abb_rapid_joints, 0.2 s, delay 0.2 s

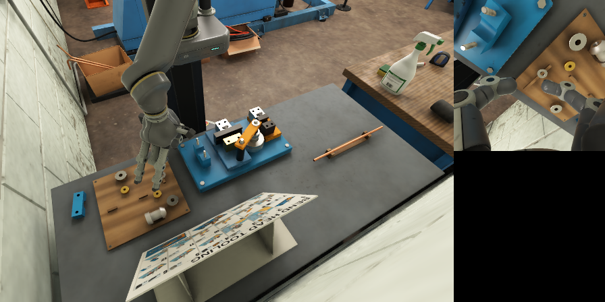R joints -9 40 -47 111 25 56 -24, 506 -236 122, -1 1 -100, 63 -77 -1, 36, tips 0 -31 158, 30 124 157, 0 29 160, -30 125 157. Torso joints 840. Base. Camera 967 -287 729, -51 29 -81, 47 88 2
MoveAbsJ [-9.0,40.0,-46.8,110.6,25.1,55.8,-24.1], vmax, fine, tool0;
g_MoveTo 36.0;
Set_thumb [0.0,-30.7,158.0];
Set_index [30.3,124.3,156.7];
Set_middle [0.0,28.5,160.1];
Set_ring [-30.3,124.5,157.0];
Set_torso [839.9];
Set_base [0.0,0.0,0.0];

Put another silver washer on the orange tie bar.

MoveAbsJ [-0.6,47.7,-43.4,106.9,32.6,52.4,-23.7], vmax, fine, tool0;
g_MoveTo 36.3;
Set_thumb [0.0,-30.6,158.0];
Set_index [30.3,124.2,156.7];
Set_middle [0.0,28.9,160.0];
Set_ring [-30.3,124.6,156.9];
